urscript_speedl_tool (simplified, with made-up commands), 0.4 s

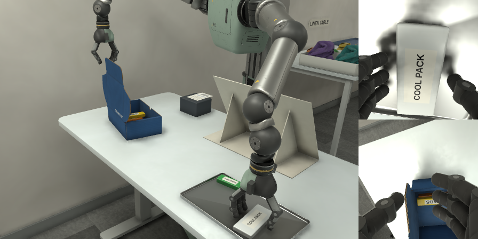R -341 345 1539, 1 100 0, 89 0 45, 34, tips 0 -27 145, 23 25 146, 0 25 147, -23 25 147. L 217 586 728, 0 100 0, 74 0 -67, 73, tips 0 46 145, 23 -45 146, 0 -44 146, -23 -45 146. Base. Camera 1361, 1 38 92, 100 -2 0

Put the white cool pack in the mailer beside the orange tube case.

right: speedl(in_tool([0.000, 0.000, 0.000, 0.00, 0.00, 0.00]), a=5)
right: rq_move(187)
right: set_thumb([0.000, 0.000, 0.000])
right: set_index([0.000, 0.000, 0.000])
right: set_middle([0.000, 0.000, 0.000])
right: set_ring([0.000, 0.000, 0.000])
left: speedl(in_tool([-0.001, 0.000, 0.011, -0.01, -0.01, 0.00]), a=5)
left: rq_move(107)
left: set_thumb([0.000, 0.000, 0.000])
left: set_index([0.000, 0.000, 0.000])
left: set_middle([0.000, 0.000, 0.000])
left: set_ring([0.000, 0.000, 0.000])
set_base([0.000, 0.000, 0.000])
